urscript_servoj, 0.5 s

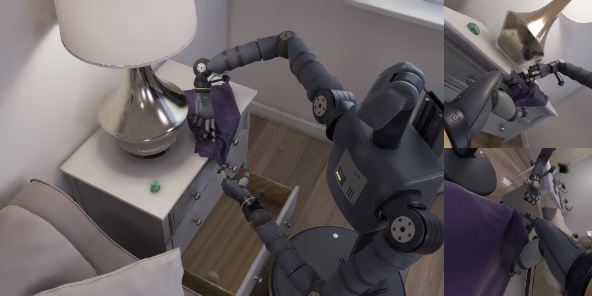R joints 20 91 -38 81 -43 70 50, 421 -516 749, 38 3 -93, -13 99 -2, 96, tips 4 -7 123, 26 140 101, 1 104 124, -10 40 66, -22 39 59. L joints 34 2 -80 84 36 3 84, 347 -302 750, -41 -91 -3, -91 41 -7, 44, tips 15 -17 124, 24 -77 125, 6 -76 125, -10 -41 66, -22 -39 60. Torso joints 532. Camera 692 661 2007, -19 -63 -75, -96 28 1
servoj([0.3429, 1.5843, -0.6594, 1.4172, -0.7434, 1.2277, 0.8788]) # right
rq_move(0) # right
set_thumb([0.004, -0.007, 0.123]) # right
set_index([0.026, 0.140, 0.101]) # right
set_middle([0.001, 0.104, 0.124]) # right
set_ring([-0.010, 0.040, 0.066]) # right
set_little([-0.022, 0.039, 0.059]) # right
servoj([0.5853, 0.0380, -1.4029, 1.4635, 0.6202, 0.0464, 1.4607]) # left
rq_move(137) # left
set_thumb([0.015, -0.017, 0.124]) # left
set_index([0.024, -0.077, 0.125]) # left
set_middle([0.006, -0.076, 0.125]) # left
set_ring([-0.010, -0.041, 0.066]) # left
set_little([-0.022, -0.039, 0.060]) # left
set_torso([0.532])

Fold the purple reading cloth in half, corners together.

servoj([0.3333, 1.5993, -0.6688, 1.4661, -0.7515, 1.1867, 0.9000]) # right
set_index([0.026, 0.141, 0.101]) # right
set_middle([0.004, 0.100, 0.125]) # right
set_little([-0.021, 0.039, 0.059]) # right
servoj([0.5862, 0.0375, -1.4030, 1.4618, 0.6209, 0.0464, 1.4613]) # left
set_thumb([0.015, -0.016, 0.124]) # left
set_middle([0.007, -0.077, 0.125]) # left
set_ring([-0.010, -0.040, 0.066]) # left
set_little([-0.022, -0.039, 0.059]) # left
